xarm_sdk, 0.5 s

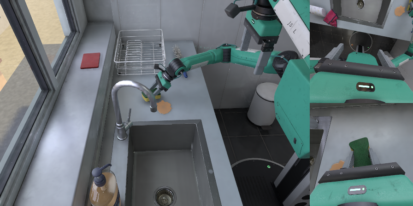R 706 -374 847, 68 15 -72, 23 -97 1, 46. L 420 60 1347, 0 0 -100, 0 -100 0, 110. Camera 702 608 1708, -1 -72 -69, -100 3 -2
right.set_servo_cartesian([706.2, -374.1, 847.0, 179.5, -44.0, 13.5])
right.set_gripper_position(355)
left.set_servo_cartesian([419.7, 60.4, 1346.6, -179.9, 0.1, 0.0])
left.set_gripper_position(850)

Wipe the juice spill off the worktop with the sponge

right.set_servo_cartesian([654.5, -353.2, 844.2, 180.2, -44.3, 16.8])
right.set_gripper_position(344)
left.set_servo_cartesian([419.6, 60.6, 1346.6, -180.0, 0.0, 0.1])
